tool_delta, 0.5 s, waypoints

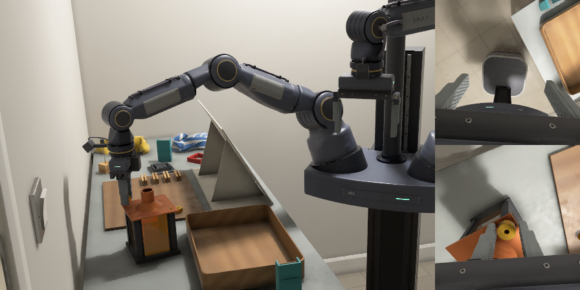R -273 554 1361, 0 100 0, 5 0 100, 32. L 307 346 1175, 0 100 0, -91 0 42, 110. Base. Camera 700, -2 30 96, 100 6 0

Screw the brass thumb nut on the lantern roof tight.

R500500500500500496486 L500500500500500500500 B500500500
